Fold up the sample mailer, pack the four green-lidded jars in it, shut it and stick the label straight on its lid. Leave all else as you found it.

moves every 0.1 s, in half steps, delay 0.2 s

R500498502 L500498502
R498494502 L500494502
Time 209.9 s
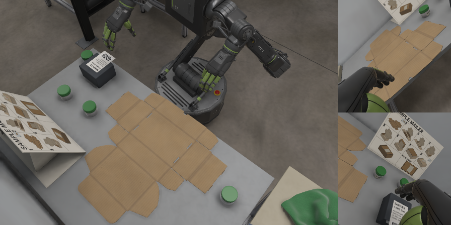C559 R446699461500600500424499435096t515488623i521606624m504606625r487607622l472604602e431666545 L537719423501600500576499564096t515512623i521394624m504394625r487393622l472396602e607723445

R498486502e502488498 L498484502e500488500
R500474502e500474498 L498472502e500476502
R500462502e500462498 L498462502e500466502
R498454502e502456500 L500454502e500458500
R498444502e506452499 L500444502e500450496
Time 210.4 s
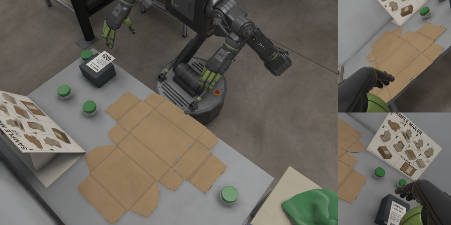C559 R446694461500600500424499435096t515488623i521606624m504606625r487607622l472604602e431660545 L537713423501600501576499564096t515512623i521394624m504394625r487393622l472396602e607718444

R500448504e504456498 L500448502e500454498
R500456504e502458498 L500456502e500460500
R500460502e502460498 L498458502e500462502
R500458502e502460498 L498458502e500462500
R500460502e502462498 L500460504e500464502
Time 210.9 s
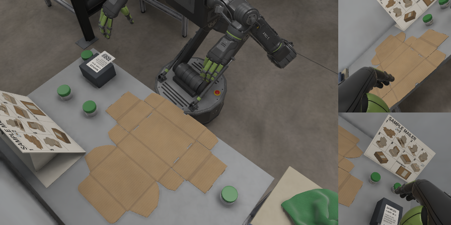C559 R446681461500600500424500435096t515488623i521606624m504606625r487607622l472604602e431648545 L537700423501600501576499565096t515512623i521394624m504394625r487393622l472396602e607705444

R500460502e502462498 L500460504e500464502
R500460502e502460498 L500460502e500464500
R498460504e500460498 L500460502e500464500
R498458504e500460498 L500458502e500462500
R500456504e502458498 L498456504e500460500
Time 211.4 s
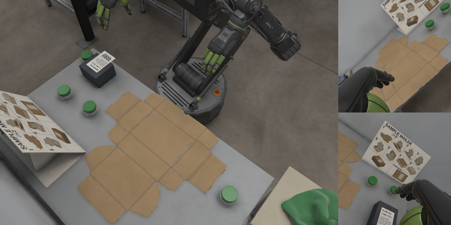C559 R446670461500600500424500435096t515488623i521606624m504606625r487607622l472604602e431637545 L537690423501600501576499564096t515512623i521394624m504394625r487393622l472396602e607694444

R500458502e502458498 L498456504e500460500
R500460502e502460498 L500458504e500464502
R500468504e500464498 L500466502e500472504
R500480504e498474498 L500480502e500484504
hold
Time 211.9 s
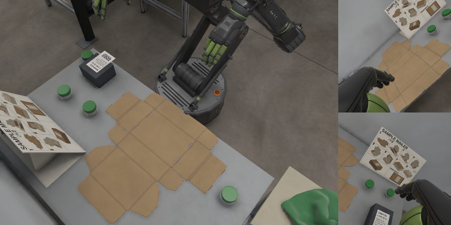C559 R446660461500600500424500435096t515488623i521606624m504606625r487607622l472604602e431626545 L537679423501600501576499564096t515512623i521394624m504394625r487393622l472396602e607683444

hold
hold
hold
hold
B500501500
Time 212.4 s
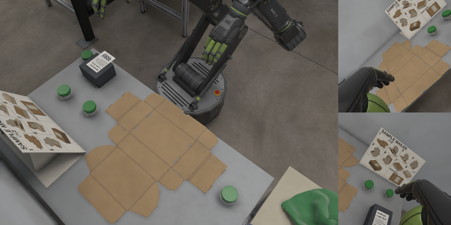C559 R446659461500600500424500435096t515488623i521606624m504606625r487607622l472604602e431625545 L537678423501600501576499564096t515512623i521394624m504394625r487393622l472396602e607683445

B500505501
B500512503
B500521505
B500528506
B500535507
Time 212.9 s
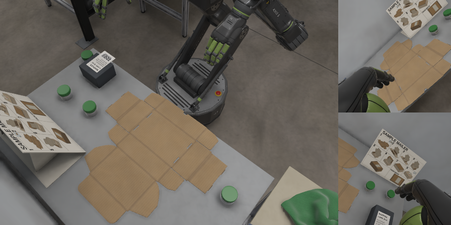C559 R450659457500600499424500435096t515488623i521606624m504606625r487607622l472604602e434625540 L540678420501600500576499565096t515512623i521394624m504394625r487393622l472396602e611683441

B500541509
B500546510
B500550511
B500553512
B500555512
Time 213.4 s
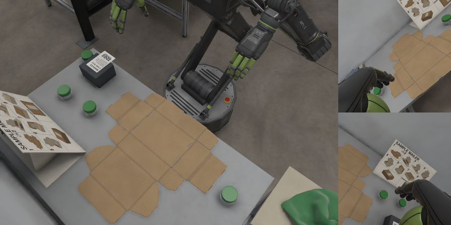C559 R469659436500600500427500432096t515488623i521606624m504606625r487607622l472604602e450625519 L561678402501600501574499568096t515512623i521394624m504394625r487393622l472396602e630683427

B500556512
B500556512
B500555512
B500553512
B500549511
